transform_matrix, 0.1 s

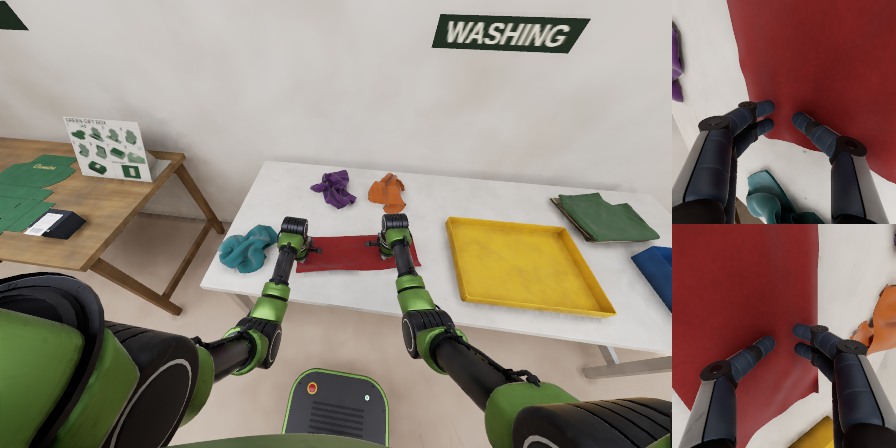R 662 -107 26, 53 8 -84, 84 12 54, 20, tips 0 -18 145, 12 18 147, -12 19 146. L 602 203 25, 54 -4 -84, -84 6 -54, 19, tips 0 17 145, 12 -18 146, -12 -18 147. Base. Head 8 52. Camera 107 10 861, 61 9 -79, 14 -99 0
right matrix: -0.146 0.835 0.530 0.662 0.989 0.122 0.081 -0.107 0.003 0.536 -0.844 0.026; gripper: 0.020; thumb: 0.000 -0.018 0.145; index: 0.012 0.018 0.147; middle: -0.012 0.019 0.146
left matrix: -0.076 -0.840 0.537 0.602 -0.997 0.064 -0.041 0.203 0.000 -0.539 -0.842 0.025; gripper: 0.019; thumb: 0.000 0.017 0.145; index: 0.012 -0.018 0.146; middle: -0.012 -0.018 0.147
base: 0.000 0.000 0.000
head: 0.140 0.907

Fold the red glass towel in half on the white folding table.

right matrix: -0.155 0.835 0.528 0.664 0.988 0.130 0.084 -0.103 0.001 0.535 -0.845 0.024; gripper: 0.025; thumb: 0.000 -0.023 0.147; middle: -0.012 0.018 0.147
left matrix: -0.093 -0.839 0.536 0.579 -0.996 0.078 -0.050 0.201 0.000 -0.538 -0.843 0.022; gripper: 0.026; thumb: 0.000 0.025 0.147; index: 0.012 -0.019 0.146
